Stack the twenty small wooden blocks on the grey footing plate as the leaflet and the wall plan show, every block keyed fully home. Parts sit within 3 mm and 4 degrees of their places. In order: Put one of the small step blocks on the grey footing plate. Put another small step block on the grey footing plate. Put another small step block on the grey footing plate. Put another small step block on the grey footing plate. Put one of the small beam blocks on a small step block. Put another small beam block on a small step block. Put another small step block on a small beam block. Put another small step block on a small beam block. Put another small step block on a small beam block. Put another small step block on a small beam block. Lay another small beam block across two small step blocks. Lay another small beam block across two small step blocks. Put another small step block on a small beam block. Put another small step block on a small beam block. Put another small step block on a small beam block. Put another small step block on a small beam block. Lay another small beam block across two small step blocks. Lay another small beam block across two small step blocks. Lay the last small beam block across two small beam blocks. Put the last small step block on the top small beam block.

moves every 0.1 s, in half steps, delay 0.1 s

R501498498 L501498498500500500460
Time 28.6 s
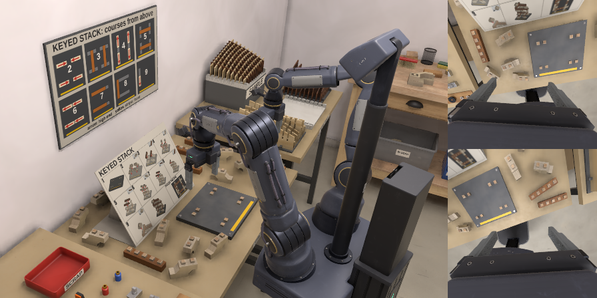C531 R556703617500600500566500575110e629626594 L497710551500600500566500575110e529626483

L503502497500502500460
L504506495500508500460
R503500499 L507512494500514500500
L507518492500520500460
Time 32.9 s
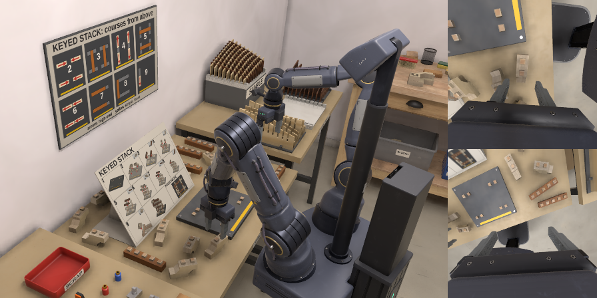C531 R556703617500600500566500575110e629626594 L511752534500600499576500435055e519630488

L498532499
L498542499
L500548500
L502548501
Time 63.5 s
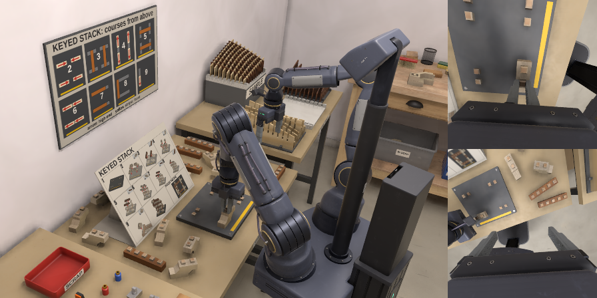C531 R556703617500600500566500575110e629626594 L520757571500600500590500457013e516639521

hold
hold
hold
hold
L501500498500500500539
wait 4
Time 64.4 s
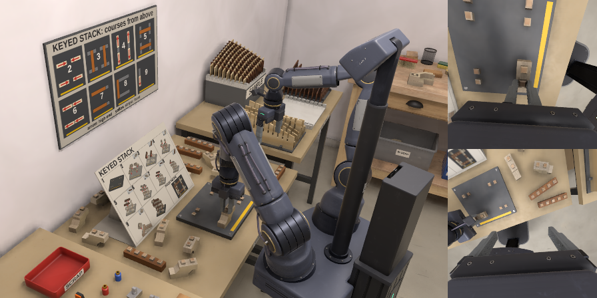C531 R556703617500600500566500575110e629626594 L520757571500600500590500457018e516639520

L501498498
hold
hold
hold
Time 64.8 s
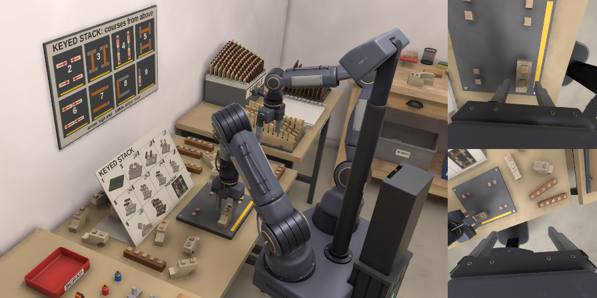C531 R556703617500600500566500575110e629626594 L520757571500600500590500457052e516639520

L501488498
L501476498
L497460497
L490450494500498500500
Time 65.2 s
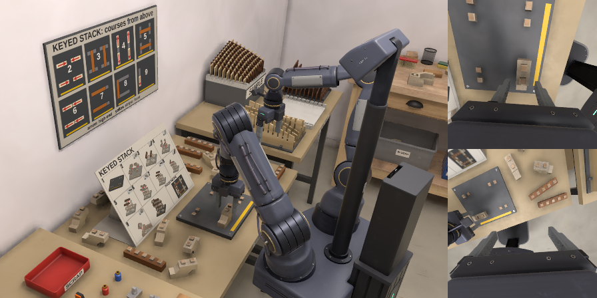C531 R556703617500600500566500575110e629626594 L520754571500600500590500457052e517638519

L464458482500494500500
L437476469500490500500
L424492464500488500500
L426500464500488500500
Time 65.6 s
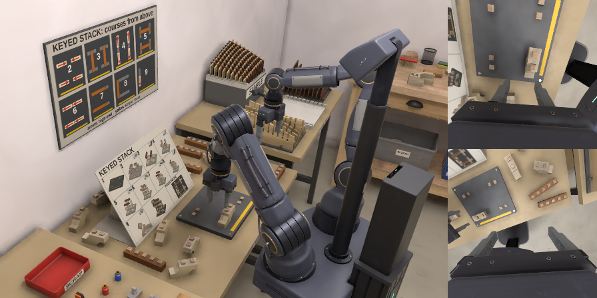C531 R557703617500600500566500575110e629626594 L512747567500600500592500461052e516635510

L423504465500488500500
L420506464500488500500
L420506464500488500500
L423504465499488502500
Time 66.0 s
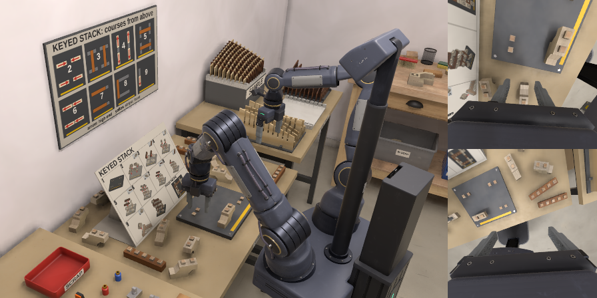C531 R556703617500600500566500575110e629626594 L493748559501600500596499471052e511637504

L421502465499488502500
L420502464501488503500
L425506466502490501500
L432512471500490500500
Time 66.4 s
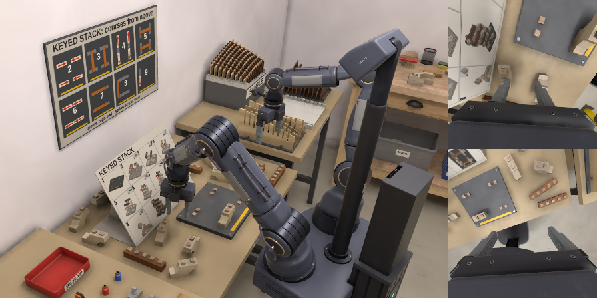C531 R556703617500600500566500575110e629626594 L477748553500600500598500478052e506639500

L448520479
L463528485499496502500
L478526491
L489518496
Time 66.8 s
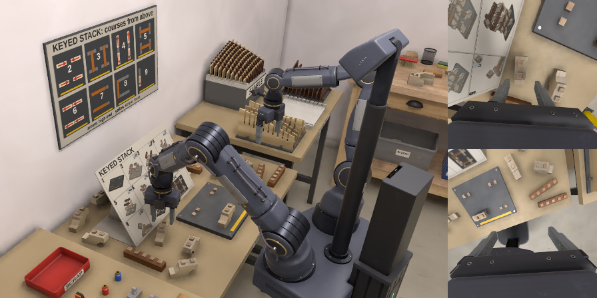C531 R556703617500600500566500575110e629626594 L465753548500600500599500484052e501644500

hold
L500500500
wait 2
L502500501
L502502501
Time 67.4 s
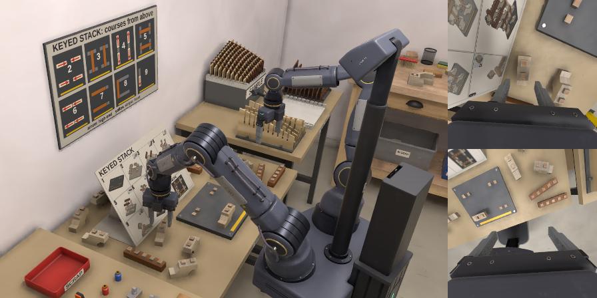C531 R556703617500600500566500575110e629626594 L463756547500600500599500484052e500646500

L502506501
L502510501
L502510501502500501500
L502510501
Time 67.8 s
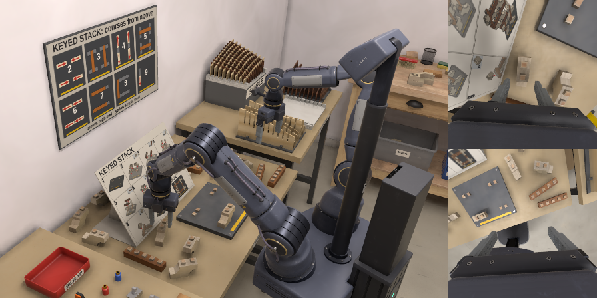C531 R556703617500600500566500575110e629626594 L463757548500600500599500484052e499646501

L502510501
L502512501
L502512501
L500510500
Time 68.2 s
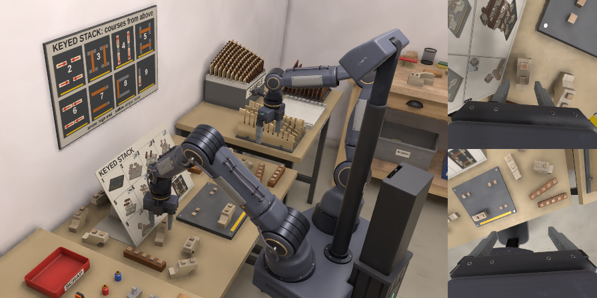C531 R556703617500600500566500575110e629626594 L463760548500600501599501484052e498648502

L500508500
L501508498
L501510496
L501510498
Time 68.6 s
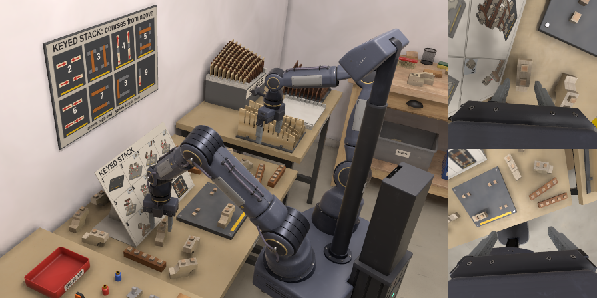C531 R556703617500600500566500575110e629626594 L463762548500600501599500484052e497649503

L503510499
L502510501
L502510501
L500510500
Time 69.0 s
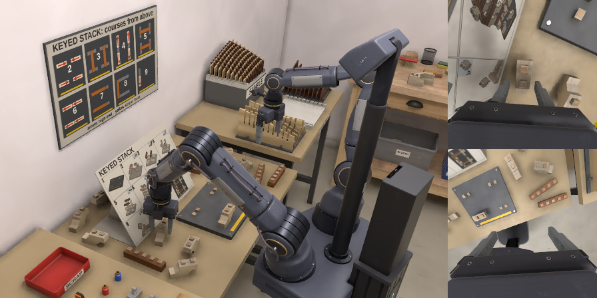C531 R556703617500600500566500575110e629626594 L463764548500600500599500484052e496650504

L501510498
L501508498
L503508499
L501510498
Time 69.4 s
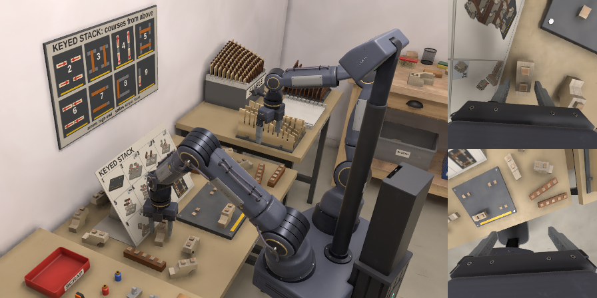C531 R556703617500600500566500575110e629626594 L463767548500600501599500484052e495651505

L501510498
L500508500
L502506501
hold
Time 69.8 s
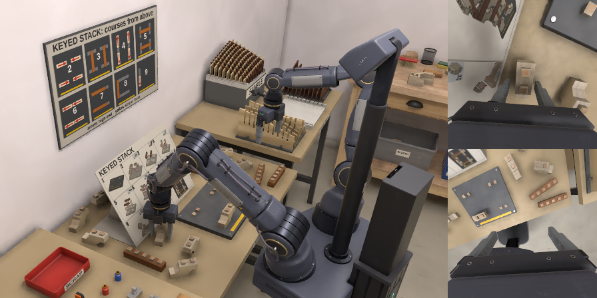C531 R556703617500600500566500575110e629626594 L463770548500600501599500484052e494653505

hold
hold
L500498500500500500460
L500500500500500500460
L503500499500500500460
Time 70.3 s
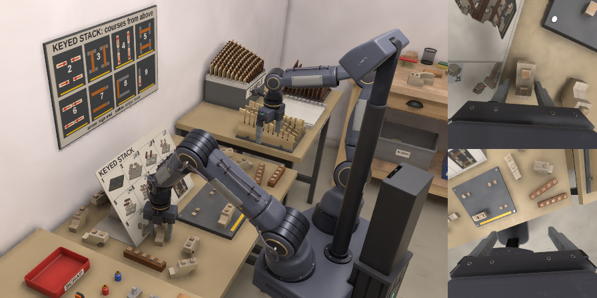C531 R556703617500600500566500575110e629626594 L463770548500600500599500484052e494653506

L503498499500500500460
L503498499500500500466
hold
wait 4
L501486498
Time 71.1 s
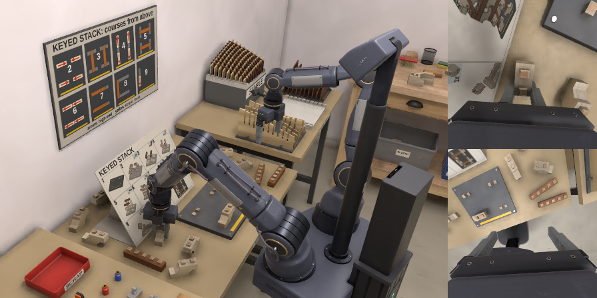C531 R556703617500600500566500575110e629626594 L463770548500600500599500484029e494653506

L501470498
L507452505500502500500
L514442514500504500500
L531450536500508500500
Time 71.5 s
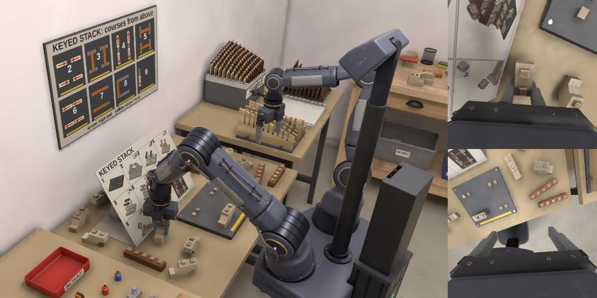C531 R556703617500600500566500575110e629626594 L463764549500600500599500483029e496650504

L551466557500514500500
L559482568500516500500
L560492571500516500500
L562496572500516500500
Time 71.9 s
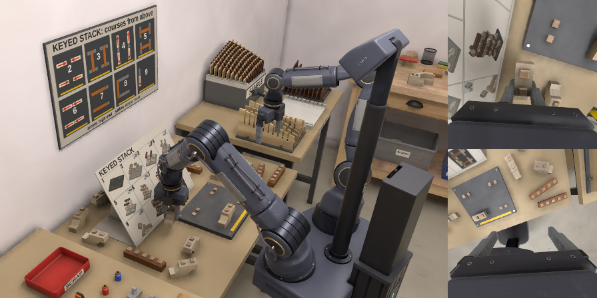C531 R556703617500600500566500575110e629626594 L471757558500600500597500476029e501646508

L565494571500516500500
L558492566502516501500
L555496563503514499500
L542508547501510498500
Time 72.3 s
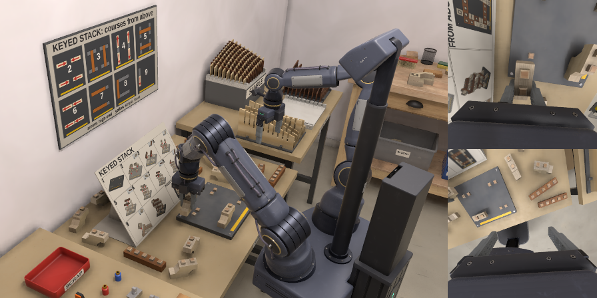C531 R556703617500600500566500575110e629626594 L486756575500600500593501463029e505647518

L528520528500508500500
L516524515
L507518505
L503508499
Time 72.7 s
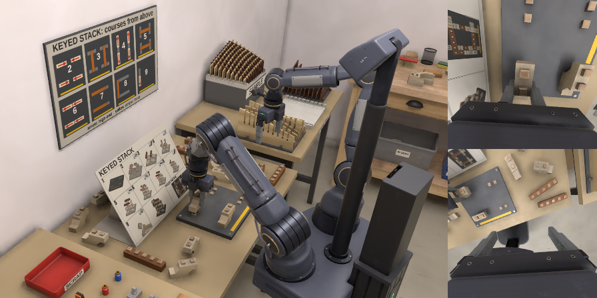C531 R556703617500600500566500575110e629626594 L493759583500600500590500457029e506650524

hold
hold
hold
L500502500
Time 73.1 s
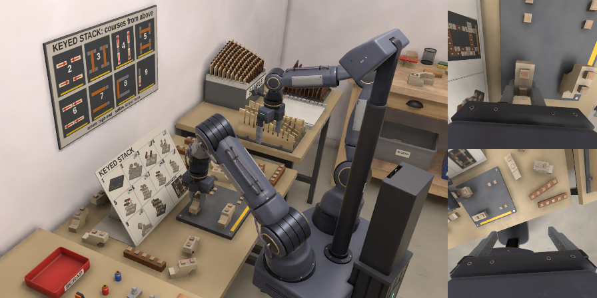C531 R556703617500600500566500575110e629626594 L493761583500600501590500457029e506650525

L498506499
L498508499500502500500
L500506500
L503506499
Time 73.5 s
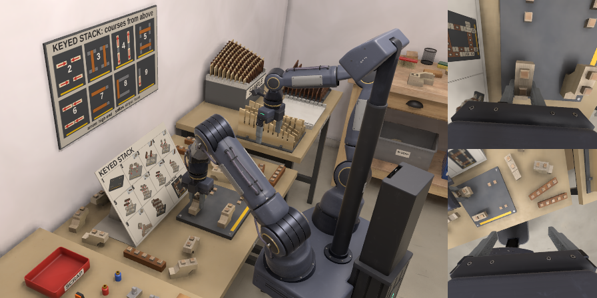C531 R556703617500600500566500575110e629626594 L492762583500600500590500456029e505651526

L501504498
L501504498
L500504500
L502504501
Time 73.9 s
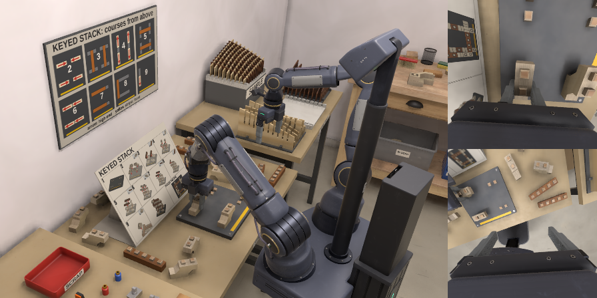C531 R556703617500600500566500575110e629626594 L493763583500600501590500456029e505652526

L500504500
L500506500502500501500
L499504497
L501504498
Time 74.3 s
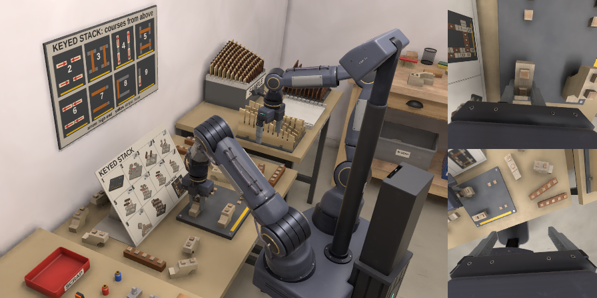C531 R556703617500600500566500575110e629626594 L493765583500600501590500457029e505653527

hold
L500502500
L500502500
L500504500
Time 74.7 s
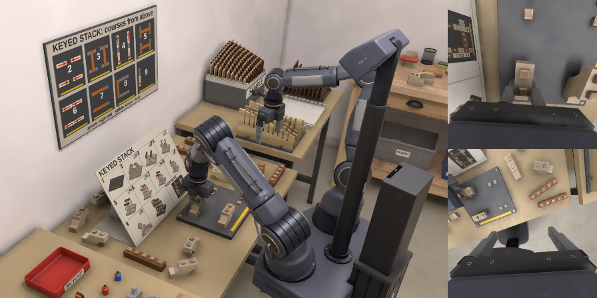C531 R556703617500600500566500575110e629626594 L493766583500600501590500457029e504653527

L500504500
L500508500
L500510500
L500498500
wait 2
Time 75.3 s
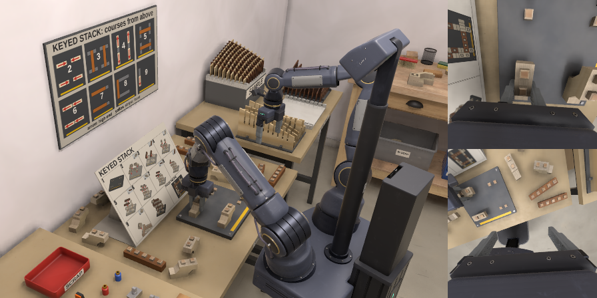C531 R556703617500600500566500575110e629626594 L493766583500600500590500457029e504653527

hold
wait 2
R501502503500496500460 L500500500502500501523
R499506508500492500460
R497512514500488500460
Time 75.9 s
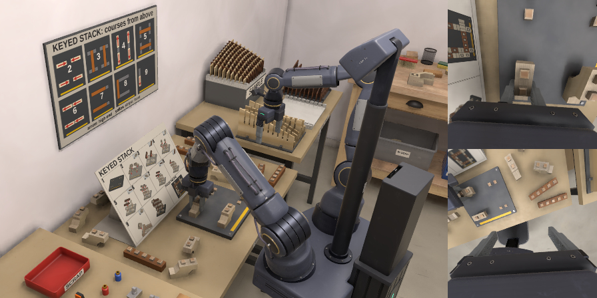C531 R556703617500600500566500575110e629626594 L493766583500600501590500457029e504653527

R495518519500482500500 L501498498
R492520525500478500460 L501486496
R491522529502476501462 L501474498
R493524529502474501500 L501456498
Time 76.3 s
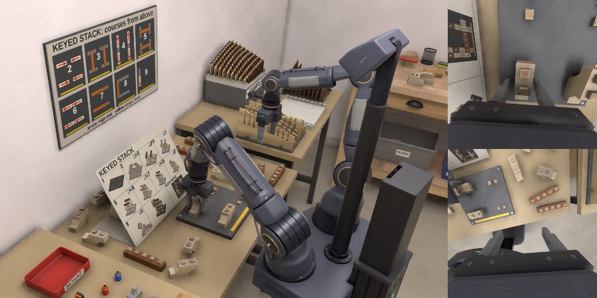C531 R555707622500600499555500584076e626627597 L492765583500600501590501457052e505652527

R492526531500472500500 L500440496
R490524530500474500500 L489430489501500503500
R490526530500474500500 L476422484502500505500
R492524531502472501500 L463420479502500507500
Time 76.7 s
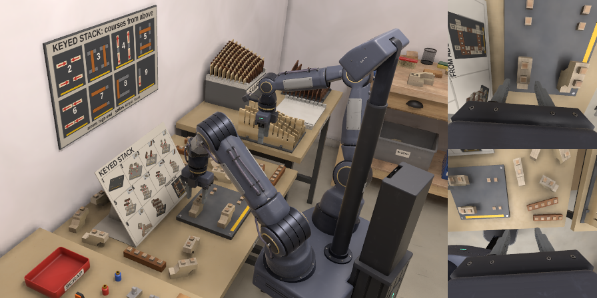C531 R553712628501600499539500592052e622629601 L492755583500600502590501457052e507647521

R493524529502474501500 L456426476503500508500
R492526531500474500500 L453424473505500509500
R492526531500474500500 L454424469505500510500
R492526531502474501500 L455424472503500510500
